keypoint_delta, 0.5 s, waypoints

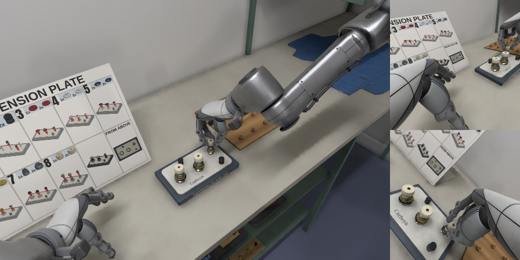R 25 525 521, 0 100 0, -81 0 59, 6, tips 16 36 134, 30 62 135, 4 55 132, -11 45 61. L -205 523 277, 38 89 26, 31 14 -94, 104, tips 9 10 133, 25 -112 135, 6 -113 135, -11 -113 131. Base. Camera 601, -3 68 73, 100 4 0

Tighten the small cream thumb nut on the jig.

R498499499520501485481501513t499493501i496511501m503519504r500498509 L499500500501500499501500499 B500500500
